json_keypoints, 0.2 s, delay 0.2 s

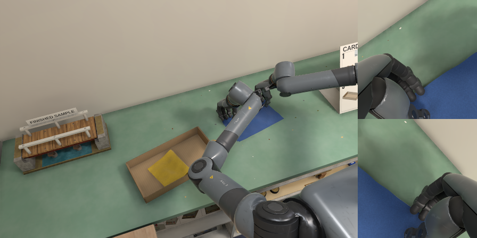R 647 -171 38, -24 -3 -97, 96 11 -24, 22, tips 17 27 124, 25 66 125, 6 66 125, -14 66 121. L 630 5 38, -25 -3 -97, -96 -11 25, 22, tips 17 -27 123, 25 -66 124, 6 -66 125, -14 -66 121. Camera -50 464 1027, 60 -19 -77, -38 -92 -7
{"right": {"points": [675.7, -168.3, 154.9, 626.5, -173.7, 43.6, 667.1, -169.0, 33.4], "thumb": [17.1, 27.3, 123.6], "index": [25.2, 65.9, 124.6], "middle": [5.6, 65.9, 124.7], "ring": [-14.3, 66.4, 120.9]}, "left": {"points": [659.9, 8.5, 153.9, 610.1, 2.4, 42.9, 650.5, 7.1, 32.4], "thumb": [16.6, -27.2, 123.3], "index": [25.2, -65.8, 124.4], "middle": [5.6, -65.8, 124.9], "ring": [-14.3, -65.8, 121.4]}}

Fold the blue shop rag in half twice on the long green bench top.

{"right": {"points": [674.2, -168.7, 151.7, 624.8, -174.1, 40.4, 665.3, -169.4, 30.2], "thumb": [17.2, 27.4, 123.6], "index": [25.1, 65.9, 124.5], "middle": [5.6, 65.8, 124.7], "ring": [-14.6, 66.8, 120.8]}, "left": {"points": [657.9, 8.0, 151.0, 609.1, 2.1, 39.6, 649.5, 6.7, 29.5], "thumb": [16.6, -26.9, 123.1], "index": [24.9, -66.1, 124.1], "middle": [5.6, -65.7, 124.9], "ring": [-14.4, -65.9, 121.3]}}
